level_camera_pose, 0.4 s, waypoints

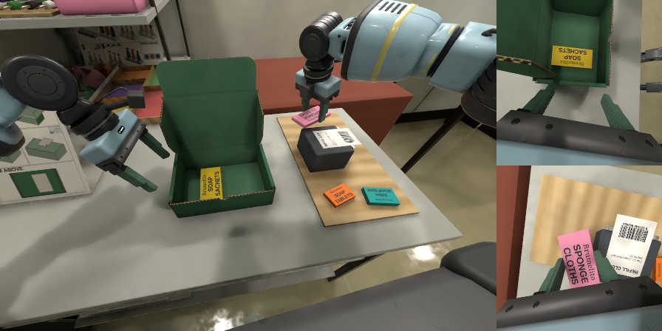R 201 308 492, 21 97 14, 56 0 -83, 54. L -203 305 262, 42 91 1, 2 0 -100, 86. Base. Head -13 48. Camera 422, 0 75 67, 100 0 0
R550577373521597514556500417054 L449576315542591501502500400086 B500500500 E500500

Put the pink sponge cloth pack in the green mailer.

R550577353514597521584500446047
